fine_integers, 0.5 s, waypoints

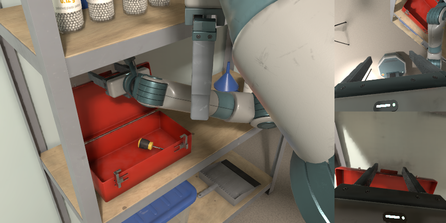R 899 -483 877, 69 -70 -17, -71 -70 0, 82. L 600 -53 1091, 0 0 -100, 0 -100 0, 128. Camera 608 364 1336, 9 -81 -58, -100 -10 -1
89871,-48340,87689,19238,-8059,16170,8222,60047,-5287,109083,-31394,3,29,12800

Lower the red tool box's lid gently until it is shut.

89962,-48365,87737,19254,-8050,16179,7422,60040,-5278,109088,-31405,2,15,12800
